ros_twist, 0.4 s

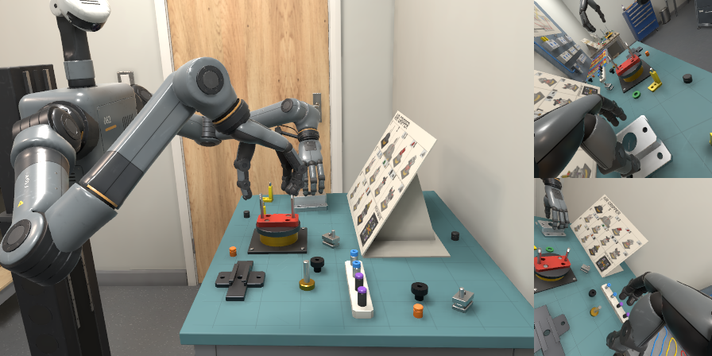R 515 -292 225, 0 -1 -100, 90 43 0, 59, tips 17 9 124, 27 84 125, 6 84 124, -16 85 121. L 579 221 63, 0 -1 -100, -14 99 -1, 66, tips 17 -6 124, 27 -88 125, 6 -88 125, -16 -89 121. Base. Camera 595 -1046 467, -10 95 -28, 99 9 -6

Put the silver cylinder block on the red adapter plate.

right_twist: {linear: {x: 0.000, y: 0.000, z: 0.000}, angular: {x: 0.00, y: 0.00, z: 0.00}}
right_gripper: {position: 0.059}
right_thumb: {thumb_x: 0.000, thumb_y: 0.000, thumb_z: 0.000}
right_index: {index_x: 0.000, index_y: 0.000, index_z: 0.000}
right_middle: {middle_x: 0.000, middle_y: 0.000, middle_z: 0.000}
right_ring: {ring_x: 0.000, ring_y: 0.000, ring_z: 0.000}
left_twist: {linear: {x: -0.001, y: 0.001, z: -0.054}, angular: {x: 0.02, y: 0.00, z: 0.00}}
left_gripper: {position: 0.066}
left_thumb: {thumb_x: 0.000, thumb_y: 0.000, thumb_z: 0.000}
left_index: {index_x: 0.000, index_y: 0.000, index_z: 0.000}
left_middle: {middle_x: 0.000, middle_y: 0.000, middle_z: 0.000}
left_ring: {ring_x: 0.000, ring_y: 0.000, ring_z: 0.000}
cmd_vel: {linear: {x: 0.000, y: 0.000}, angular: {z: 0.000}}
